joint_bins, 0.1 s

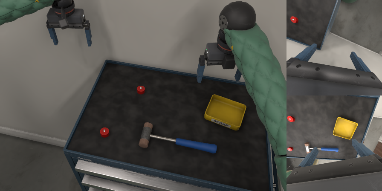R joints 83 80 -56 103 -85 116 -163, 628 -628 215, -1 0 -100, 11 -99 0, 110. L joints 98 12 -77 84 -84 106 -106, 782 -134 209, 0 0 -100, 0 100 0, 110. Torso joints 614. Camera 46 -422 817, 64 3 -77, 5 -100 0

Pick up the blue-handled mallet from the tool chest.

129 127 127 128 128 128 127 255 128 128 128 128 128 128 128 255 127
